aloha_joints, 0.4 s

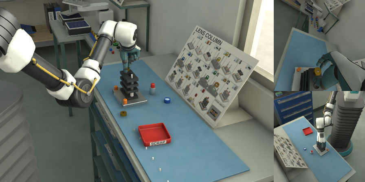R joints 32 14 87 21 -83 -11, 587 -300 1009, 0 1 -100, 98 21 0, 34, tips 15 22 124, 23 71 125, 6 71 125, -10 40 62, -21 40 57. Torso joints 459. Base. Camera -526 -709 1593, 82 27 -51, 31 -95 1
[0.557, 0.243, 1.511, 0.374, -1.440, -0.199, 0.35, 0.015, 0.022, 0.124, 0.023, 0.071, 0.125, 0.006, 0.071, 0.125, -0.010, 0.040, 0.062, -0.021, 0.040, 0.057, 0.459, 0.000, 0.000, 0.000]

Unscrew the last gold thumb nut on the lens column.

[0.595, -0.001, 1.371, -0.425, -1.472, 0.677, 0.35, 0.015, 0.022, 0.124, 0.023, 0.071, 0.125, 0.007, 0.071, 0.125, -0.010, 0.039, 0.065, -0.021, 0.039, 0.059, 0.459, 0.000, 0.000, 0.000]
